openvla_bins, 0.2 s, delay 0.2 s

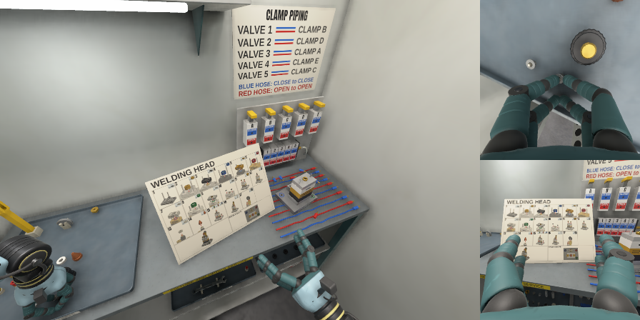R 113 239 452, -51 -59 63, 86 -32 40, 112, tips 19 -66 131, 19 66 131, -19 66 131, -19 -66 131. L -522 398 474, -20 86 47, 73 -19 66, 4, tips 19 11 130, 19 -8 129, -19 -7 131, -19 6 131. Base. Camera 1480, 0 -78 -62

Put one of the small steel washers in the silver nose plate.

128 128 128 128 128 128 255 128 128 128 128 128 128 128 128 128 128 128 128 127 129 128 137 135 120 36 128 133 128 128 122 129 128 121 128 128 135 129 128 128 128
